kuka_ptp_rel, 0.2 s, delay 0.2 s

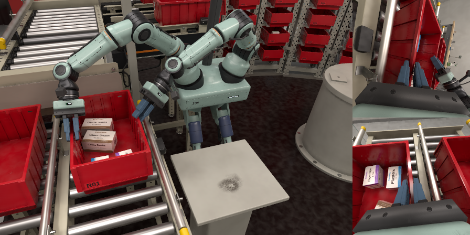R joints 38 27 -41 77 77 62 66, 313 -664 226, 74 -4 -68, 5 -99 12, 16. L joints -53 59 15 81 85 -18 146, 271 -437 233, 36 -72 -59, 1 -63 78, 16. Torso joints 280. Camera 1016 -524 787, -76 24 -60, 29 96 0

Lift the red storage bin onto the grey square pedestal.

R: PTP_REL {A1 -0.58, A2 -1.31, A3 -0.56, A4 -1.16, A5 -1.88, A6 0.79, A7 2.48}
R: GRIP(0.1)
L: PTP_REL {A1 0.67, A2 -1.02, A3 2.36, A4 -1.10, A5 5.58, A6 -1.97, A7 -6.52}
L: GRIP(0.3)
